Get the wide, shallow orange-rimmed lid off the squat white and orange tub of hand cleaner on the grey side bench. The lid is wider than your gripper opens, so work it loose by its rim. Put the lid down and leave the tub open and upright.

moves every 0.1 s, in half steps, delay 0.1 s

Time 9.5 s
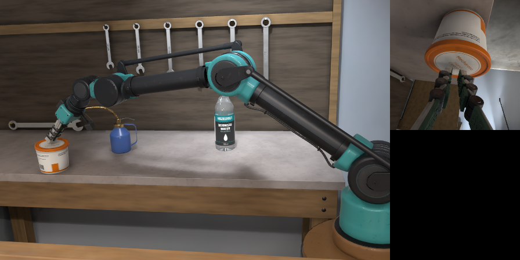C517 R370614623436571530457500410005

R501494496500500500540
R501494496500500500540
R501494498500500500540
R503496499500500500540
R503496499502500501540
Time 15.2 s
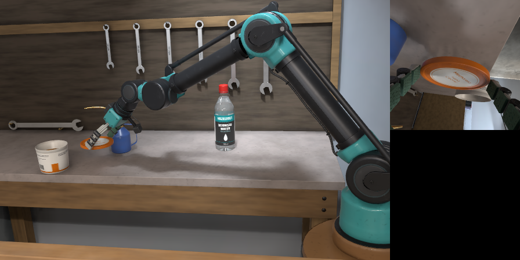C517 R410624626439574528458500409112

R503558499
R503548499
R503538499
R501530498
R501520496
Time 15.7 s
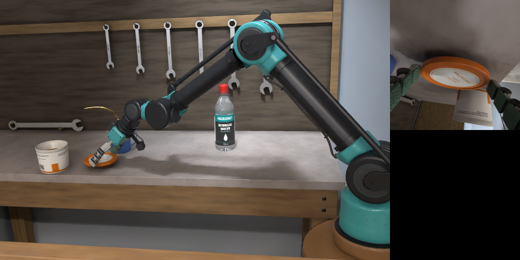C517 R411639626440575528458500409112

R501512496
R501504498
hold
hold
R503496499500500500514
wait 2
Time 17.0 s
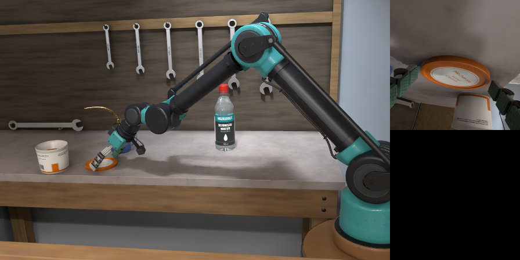C517 R411641626440575528458500409116

R523454488
R523438486
R520426490
R515422492
R511424493
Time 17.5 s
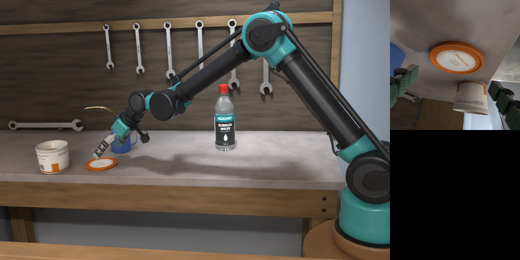C517 R416628624440575528458500409116

R511430493
R508440494
R506454495
R503474497
hold
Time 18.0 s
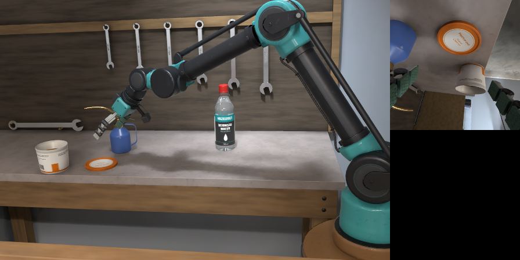C517 R418612623440575528458500409116

hold
hold
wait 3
R501498498
hold
hold
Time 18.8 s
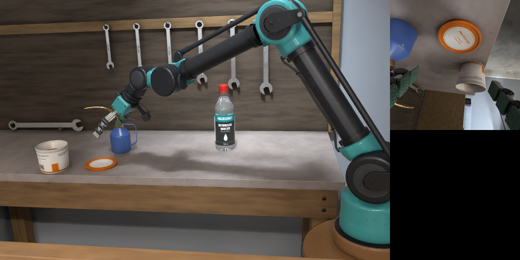C517 R418611623440575528458500409116

hold
hold
hold
hold
hold
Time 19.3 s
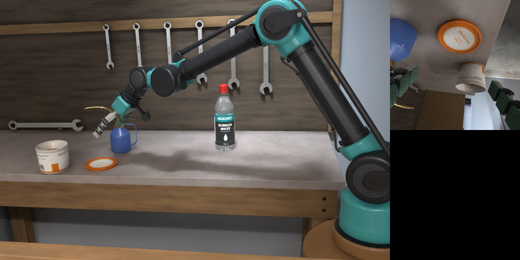C517 R418611623440575528458500409116

hold
hold
hold
hold
hold
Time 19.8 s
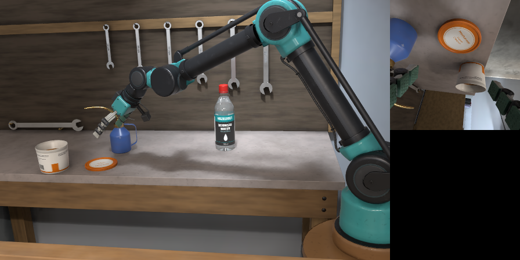C517 R418611623440575528458500409116

done
